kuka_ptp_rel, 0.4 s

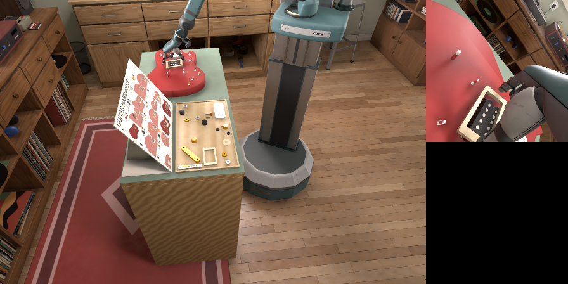R joints 76 63 88 -5 -18, 212 -597 933, -19 0 -98, 47 -88 -9, 71, tips 15 -12 123, 15 104 124, 6 44 74. Torso joints 844. Base. Camera 1381 177 1728, -63 -30 -72, -41 91 -2

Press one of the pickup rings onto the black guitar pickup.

PTP_REL {A1 0.10, A2 1.08, A3 -1.20, A4 0.68, A5 0.12}
